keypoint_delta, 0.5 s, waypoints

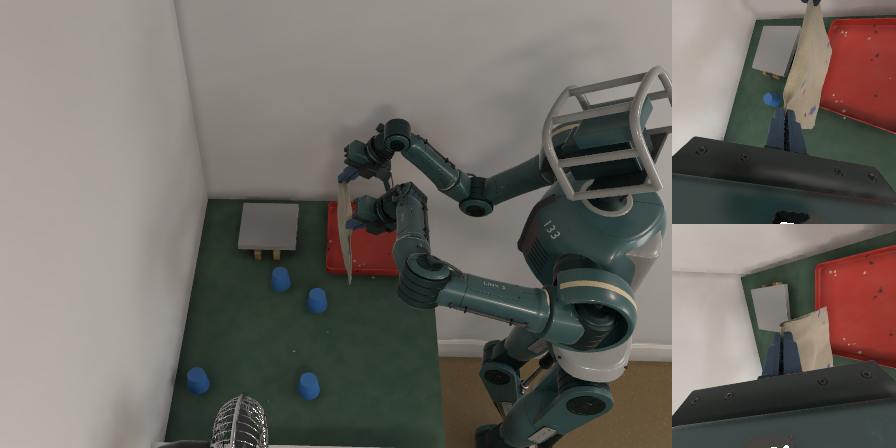R 31 1372 1359, -58 80 11, 81 58 9, 2. L 49 1369 1202, -57 76 31, 81 57 10, 3. Base. Camera 2421, 1 75 66, 100 -1 0

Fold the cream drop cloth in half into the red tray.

R498502506504503500496497500 L498502506496497500504503500 B500500500
